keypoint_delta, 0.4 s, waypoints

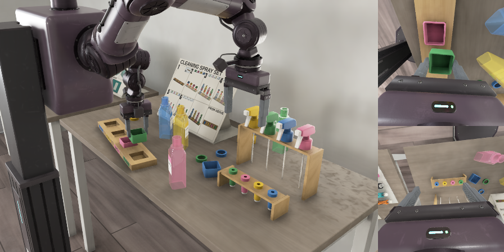R 144 354 890, 0 100 0, -62 0 79, 110. L -199 584 1288, 0 100 0, 91 0 42, 57. Base. Camera 679, 0 40 92, 100 0 0

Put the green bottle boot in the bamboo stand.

R500500500 L510526444493501499506501497 B500500500
